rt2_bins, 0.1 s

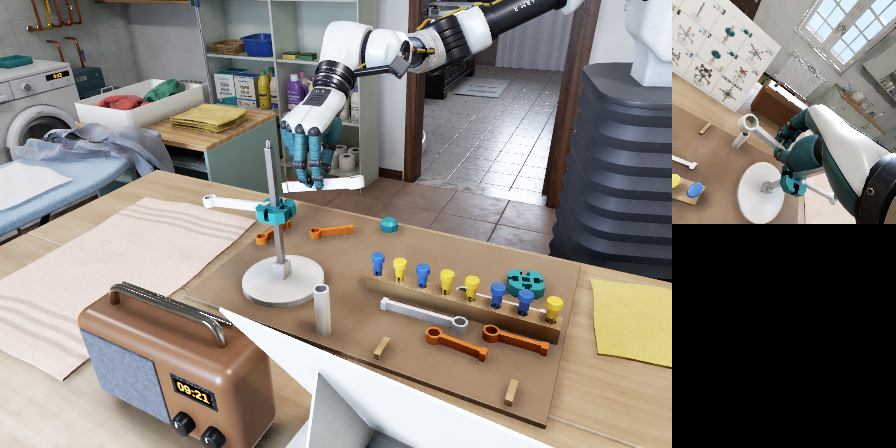R 499 -643 235, 19 -3 -98, 94 -28 19, 3, tips 16 38 124, 24 55 126, 6 55 125, -10 43 56, -22 42 51. Base. Camera 1180 -436 553, -84 -22 -49, -23 97 -4

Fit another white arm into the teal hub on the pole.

0 127 127 122 128 128 128 255 128 128 128 128 128 128 128 128 128 128 128 128 128 128 128 128 128 128
